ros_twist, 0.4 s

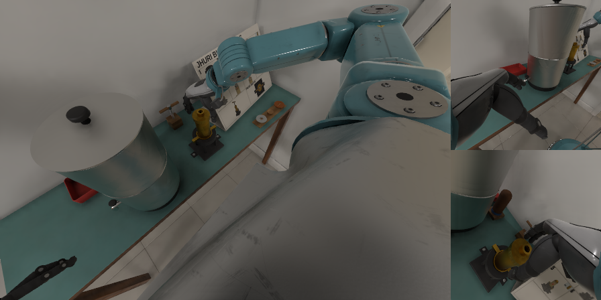R 438 -289 186, 1 0 -100, 98 22 0, 78, tips 15 0 124, 21 93 126, 4 93 125. L 313 205 152, -22 -63 -75, -94 33 0, 96, tips 15 12 123, 21 -106 124, 4 -106 125. Base. Camera 129 -52 569, 35 -40 -85, -76 -65 0

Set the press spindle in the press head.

right_twist: {linear: {x: 0.000, y: 0.007, z: 0.068}, angular: {x: 0.00, y: 0.00, z: -0.11}}
right_gripper: {position: 0.077}
right_thumb: {thumb_x: 0.000, thumb_y: 0.000, thumb_z: 0.000}
right_index: {index_x: 0.000, index_y: 0.000, index_z: 0.000}
right_middle: {middle_x: 0.000, middle_y: 0.000, middle_z: 0.000}
left_twist: {linear: {x: 0.000, y: 0.000, z: 0.000}, angular: {x: 0.00, y: 0.00, z: 0.00}}
left_gripper: {position: 0.096}
left_thumb: {thumb_x: 0.000, thumb_y: 0.000, thumb_z: 0.000}
left_index: {index_x: 0.000, index_y: 0.000, index_z: 0.000}
left_middle: {middle_x: 0.000, middle_y: 0.000, middle_z: 0.000}
cmd_vel: {linear: {x: 0.000, y: 0.000}, angular: {z: 0.000}}
